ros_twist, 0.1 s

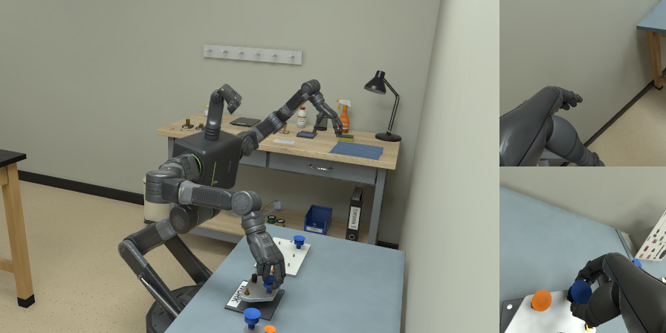R 623 -521 948, 1 0 -100, 91 -42 1, 27, tips 15 24 124, 25 66 125, 6 66 125, -10 43 56, -22 41 51. L 371 470 1128, 0 0 -100, -100 0 0, 96, tips 15 12 123, 21 -106 124, 4 -106 125, -13 -107 122, -28 -104 102. Base. Camera 1095 -1472 1635, -48 82 -32, 86 52 4

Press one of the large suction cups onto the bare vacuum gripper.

right_twist: {linear: {x: -0.002, y: -0.003, z: -0.017}, angular: {x: 0.00, y: 0.00, z: 0.00}}
right_gripper: {position: 0.012}
right_thumb: {thumb_x: 0.000, thumb_y: 0.000, thumb_z: 0.000}
right_index: {index_x: 0.000, index_y: 0.000, index_z: 0.000}
right_middle: {middle_x: 0.000, middle_y: 0.000, middle_z: 0.000}
right_ring: {ring_x: 0.000, ring_y: 0.000, ring_z: 0.000}
right_little: {little_x: 0.000, little_y: 0.000, little_z: 0.000}
left_twist: {linear: {x: 0.000, y: 0.000, z: 0.000}, angular: {x: 0.00, y: 0.00, z: 0.00}}
left_gripper: {position: 0.096}
left_thumb: {thumb_x: 0.000, thumb_y: 0.000, thumb_z: 0.000}
left_index: {index_x: 0.000, index_y: 0.000, index_z: 0.000}
left_middle: {middle_x: 0.000, middle_y: 0.000, middle_z: 0.000}
left_ring: {ring_x: 0.000, ring_y: 0.000, ring_z: 0.000}
left_little: {little_x: 0.000, little_y: 0.000, little_z: 0.000}
cmd_vel: {linear: {x: 0.000, y: 0.000}, angular: {z: 0.00}}
